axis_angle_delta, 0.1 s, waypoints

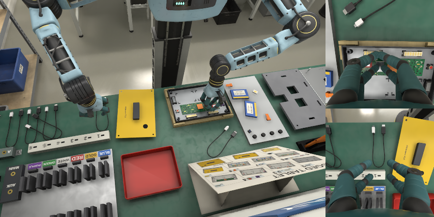R 361 -423 941, -25 -1 -97, -2 100 0, 31, tips 19 -24 131, 19 24 131, -19 24 131, -19 -24 131. L 379 78 861, 25 0 -97, 2 -100 0, 0, tips 19 2 129, 19 -7 130, -19 -9 132, -19 11 132. Base. Camera 797 -270 1631, -49 14 -86, 20 98 5

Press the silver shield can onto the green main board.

right position: 0.0 0.0 0.0; rotation: -0.69 -0.15 -0.71 0.6; gripper: 3.1; thumb: 0.0 0.0 0.0; index: 0.0 0.0 0.0; middle: 0.0 0.0 0.0; ring: 0.0 0.0 0.0
left position: 0.0 0.0 -0.5; rotation: -0.09 0.46 -0.88 1.1; thumb: 0.0 -2.8 -2.1; index: 0.0 4.0 -3.6; middle: 0.0 4.5 -3.9; ring: 0.0 -4.5 -3.8
base: 0.0 0.0 0.0
